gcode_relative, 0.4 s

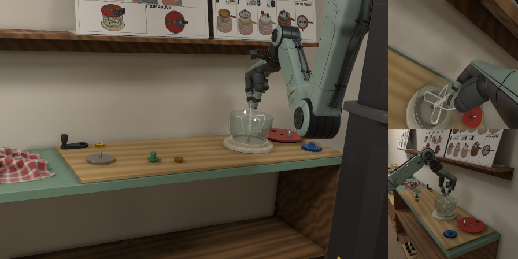R 593 -102 982, 1 1 -100, 99 -11 1, 0, tips 21 44 148, 23 65 150, 8 54 76, -14 52 67. Camera -775 794 1303, 86 -43 -25, -43 -90 7

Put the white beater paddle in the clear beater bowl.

G91 G1 X-1.9 Y-0.8 Z-9.9 A0.0 B0.0 C0.0 S0.1
